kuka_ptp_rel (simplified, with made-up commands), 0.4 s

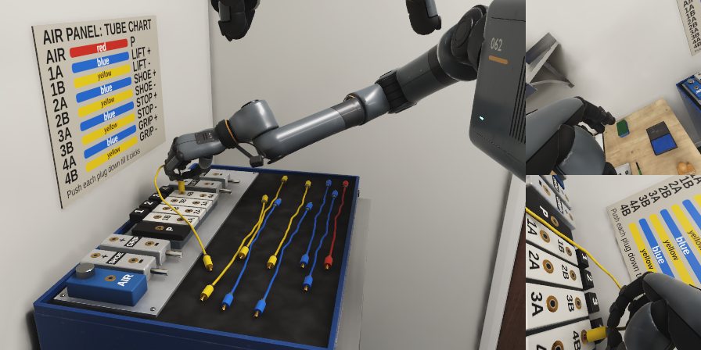R joints 16 62 -36 99 4 -30 33, 660 -346 71, 49 -31 -82, 83 46 32, 0, tips 16 35 108, 24 53 109, 6 44 72, -13 40 65. L joints 71 128 -44 114 -63 73 -164, 420 331 441, 0 0 -100, -100 0 0, 96, tips 17 13 122, 29 -106 123, 6 -107 125, -18 -107 121. Torso joints 796. Base. Camera 460 652 453, 1 -94 -35, -100 -1 0

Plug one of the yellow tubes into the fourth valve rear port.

R: PTP_REL {A1 -0.27, A2 -1.88, A3 -0.10, A4 -2.50, A5 -1.42, A6 1.53, A7 -0.17}
R: SET_thumb({thumb_x -0.1, thumb_y 2.8, thumb_z -1.4})
R: SET_index({index_x -0.5, index_y -2.3, index_z -1.2})
R: SET_middle({middle_x 0.0, middle_y 0.2, middle_z -4.0})
R: SET_ring({ring_x -0.1, ring_y 0.1, ring_z -3.9})
L: PTP_REL {A1 -0.31, A2 -0.78, A3 0.54, A4 -0.28, A5 -0.52, A6 0.33, A7 0.48}
